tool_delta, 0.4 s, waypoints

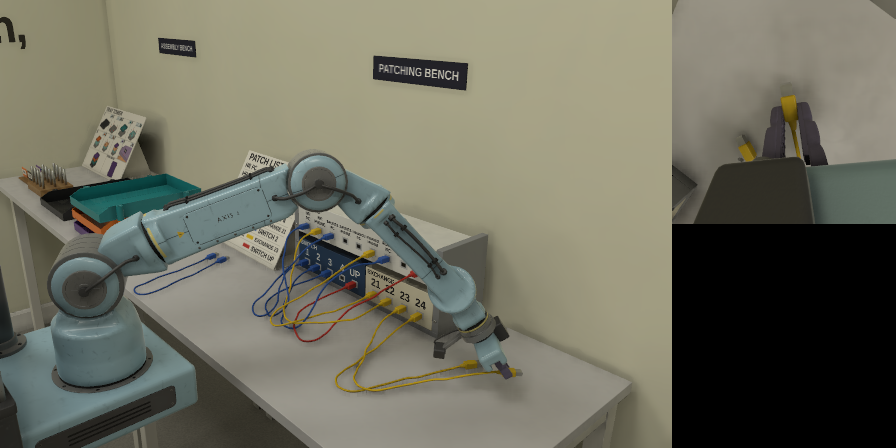R 323 648 1014, 56 83 -2, -4 1 -100, 14. Base. Camera 1446, 0 33 94, 100 0 0

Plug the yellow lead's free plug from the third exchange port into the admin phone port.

R412413416500500499494 B500500500
